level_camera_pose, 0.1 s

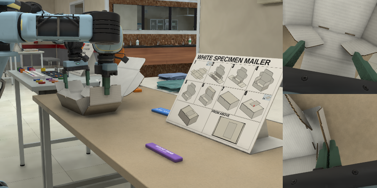R -146 225 1328, -1 100 0, 56 1 -83, 2. L -318 234 1600, 4 100 3, -82 5 -57, 103. Base. Camera 331, 0 17 98, 100 0 0
R464556582499600500556501417002 L420558650504600503418505443103 B500500500

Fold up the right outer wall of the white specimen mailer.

R463556582499600500557500418000 L420559650504600503418505443098
